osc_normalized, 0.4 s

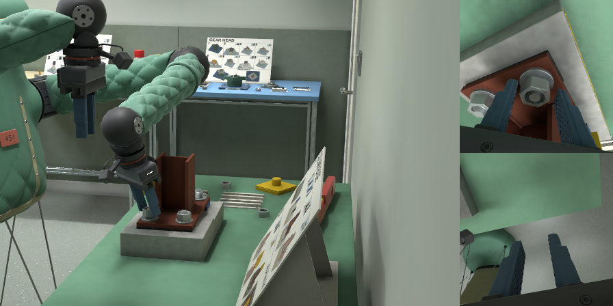R 658 -520 335, 0 0 -100, 14 -99 0, 28. L 667 -260 100, 17 26 -95, -85 53 0, 43. Camera 1267 -1611 602, -28 93 -24, 96 29 2

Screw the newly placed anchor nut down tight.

[0.000, -0.002, -0.001, 0.000, 0.000, 0.000, 0.49, 0.007, 0.000, 0.001, -0.009, 0.004, 0.482, 0.23]
